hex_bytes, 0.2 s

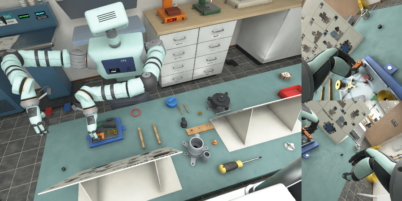R -520 584 400, 0 100 0, 25 0 -97, 35, tips 12 16 105, 18 63 105, 3 63 106. L -321 675 407, 3 100 -3, -23 3 97, 9, tips 13 -29 104, 18 -50 105, 4 -50 105. Base. Camera 738, -6 74 67, 100 8 0

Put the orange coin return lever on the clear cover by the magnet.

80080080080080080090B8008008008008008008008008007FD80281A800800800FFF800800800800800800800800800800800800
